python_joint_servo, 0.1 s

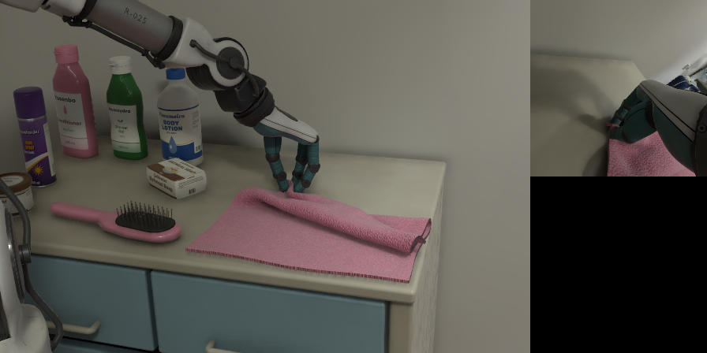R joints -37 58 -58 101 43 21 21, 920 -195 853, 0 0 -100, 59 -81 0, 4, tips 15 35 126, 21 55 126, 4 53 126, -13 48 122. Camera -103 -496 1305, 88 29 -38, 30 -95 -4
arm.servo_j([-0.647, 1.005, -1.011, 1.768, 0.759, 0.366, 0.369])
arm.gripper.move(0.004)
arm.move_thumb(0.015, 0.035, 0.126)
arm.move_index(0.021, 0.055, 0.126)
arm.move_middle(0.004, 0.053, 0.126)
arm.move_ring(-0.013, 0.048, 0.122)

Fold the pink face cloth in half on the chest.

arm.servo_j([-0.690, 0.954, -1.044, 1.825, 0.738, 0.368, 0.363])
arm.gripper.move(0.000)
arm.move_thumb(0.016, 0.049, 0.122)
arm.move_index(0.020, 0.047, 0.123)
arm.move_middle(0.005, 0.049, 0.124)
